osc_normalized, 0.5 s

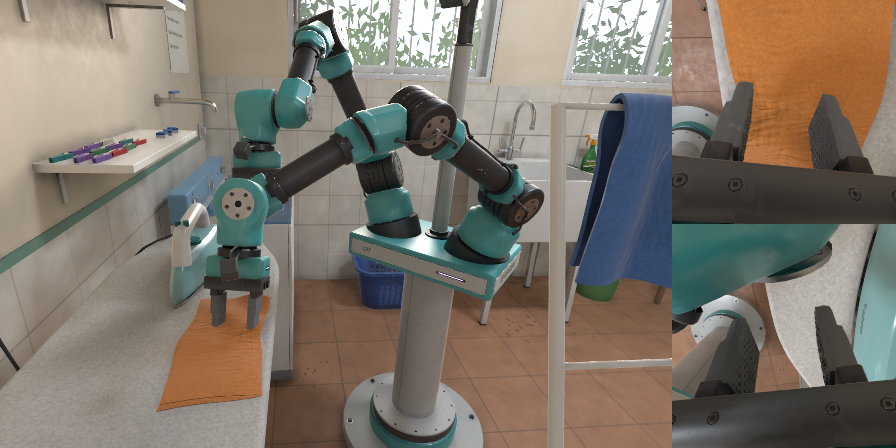R 633 -133 1058, 23 21 -95, 68 -73 0, 47. L 808 2 927, 28 19 -94, 54 -84 -1, 47. Camera 1158 468 1308, -75 -57 -35, -61 79 3

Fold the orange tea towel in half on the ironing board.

[0.000, 0.001, 0.000, 0.000, 0.000, 0.001, 0.01, -0.010, 0.554, 0.424, 0.000, 0.000, 0.001, 0.01]
